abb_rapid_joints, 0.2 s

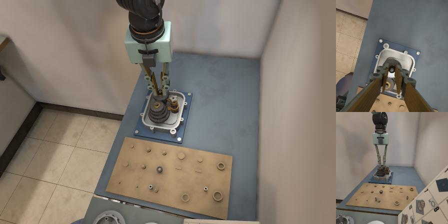R joints 27 38 113 0 30 -37, 662 -315 127, 0 0 -100, 17 -99 0, 19. Torso joints 155. Camera 213 -510 733, 50 20 -84, 23 -97 -10
MoveAbsJ [26.5,37.6,112.5,0.1,29.8,-36.5], vmax, fine, tool0;
g_MoveTo 18.7;
Set_torso [155.0];

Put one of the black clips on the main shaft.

MoveAbsJ [26.5,37.7,112.6,0.1,29.6,-36.5], vmax, fine, tool0;
g_MoveTo 14.1;
